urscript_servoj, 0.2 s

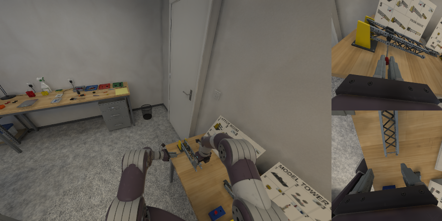R joints -22 52 9 80 0 39 154, 507 -4 177, 1 1 -100, 75 -67 0, 76. L joints 24 75 56 21 -85 -65 -137, 573 197 58, 61 -72 -34, -69 -69 21, 13. Torso joints 781. Base. Camera 24 38 914, 75 34 -57, 41 -91 0
servoj([-0.3890, 0.9088, 0.1490, 1.3978, 0.0070, 0.6746, 2.6840]) # right
rq_move(48) # right
servoj([0.4188, 1.3015, 0.9772, 0.3674, -1.4870, -1.1328, -2.3905]) # left
rq_move(220) # left
set_torso([0.781])
set_base([0.000, 0.000, 0.0000])

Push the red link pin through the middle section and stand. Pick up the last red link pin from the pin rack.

servoj([0.4051, 1.3150, 0.9613, 0.3598, -1.4789, -1.1249, -2.3804]) # left
rq_move(255) # left
set_base([0.000, 0.000, 0.0002])
